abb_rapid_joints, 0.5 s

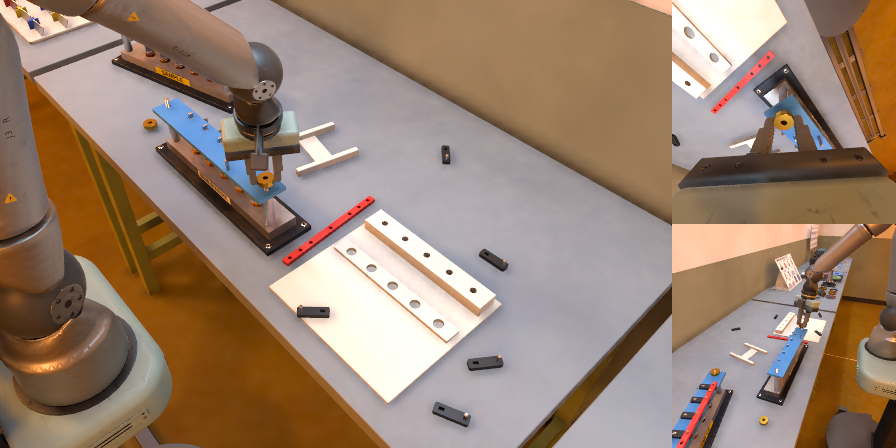R joints -24 6 -23 130 20 39 107, 417 54 147, 11 18 -98, -86 52 0, 28. Torso joints 531. Camera 24 -569 782, 46 52 -72, 75 -66 -1
MoveAbsJ [-23.7,5.9,-22.5,130.2,20.4,39.4,107.1], vmax, fine, tool0;
g_MoveTo 28.3;
Set_torso [530.7];

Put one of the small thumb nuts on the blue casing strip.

MoveAbsJ [-23.4,6.8,-22.3,130.7,21.4,38.3,106.0], vmax, fine, tool0;
g_MoveTo 0.0;
